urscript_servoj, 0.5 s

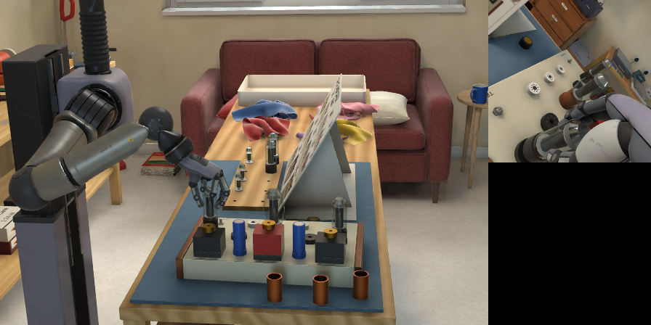R joints 144 114 58 125 -104 -80 15, 388 -365 133, 1 2 -100, 100 0 1, 23, tips 12 22 104, 20 58 105, 5 57 105, -8 36 47. Torso joints 730. Base. Camera 669 -1846 718, -13 94 -31, 99 13 -3
servoj([2.5177, 1.9873, 1.0087, 2.1840, -1.8218, -1.3984, 0.2567])
rq_move(183)
set_thumb([0.012, 0.022, 0.104])
set_index([0.020, 0.058, 0.105])
set_middle([0.005, 0.057, 0.105])
set_ring([-0.008, 0.036, 0.047])
set_torso([0.730])
set_base([0.000, 0.000, 0.0000])

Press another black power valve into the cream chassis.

servoj([2.5039, 2.0063, 0.9967, 2.1882, -1.8382, -1.3785, 0.2468])
rq_move(230)
set_thumb([0.013, 0.036, 0.100])
set_index([0.019, 0.050, 0.103])
set_middle([0.005, 0.051, 0.103])
set_base([0.000, 0.000, -0.0001])
